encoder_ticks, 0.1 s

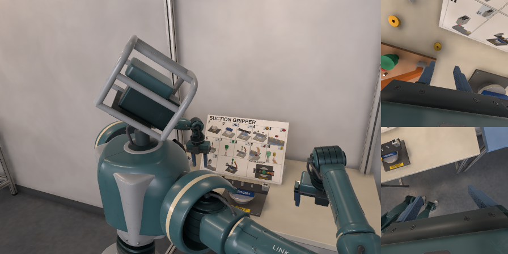R joints 82 82 -64 127 -87 83 18, 398 -300 1104, 34 18 -92, 47 -88 0, 110. L joints 80 62 -94 89 -93 76 62, 482 368 912, 2 -4 -100, 57 -82 5, 46. Torso joints 439. Base. Camera -257 -634 1644, 52 76 -39, 81 -59 -6
2981,2976,1320,3493,1055,2998,2253,110,2961,2758,982,3064,993,2907,2755,46,439,0,0,2048

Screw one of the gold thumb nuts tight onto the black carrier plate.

2981,2976,1320,3493,1055,2998,2253,110,2938,2745,976,2988,982,2896,2782,46,439,0,0,2048
